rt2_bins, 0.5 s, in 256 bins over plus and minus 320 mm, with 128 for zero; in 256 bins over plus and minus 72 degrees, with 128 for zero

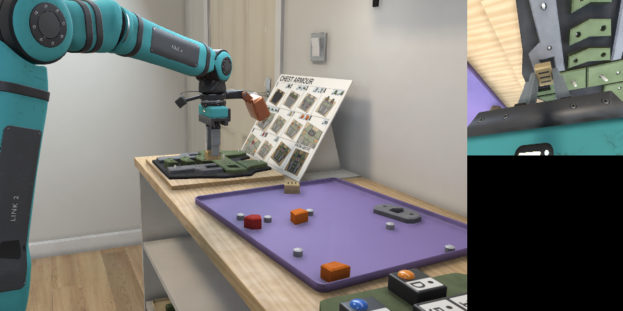R 497 529 79, 0 0 -100, -22 98 0, 27. Base. Camera 372 -739 333, 14 97 -21, 99 -14 0

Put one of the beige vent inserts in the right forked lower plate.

0 128 128 126 128 128 128 217 128 128 128
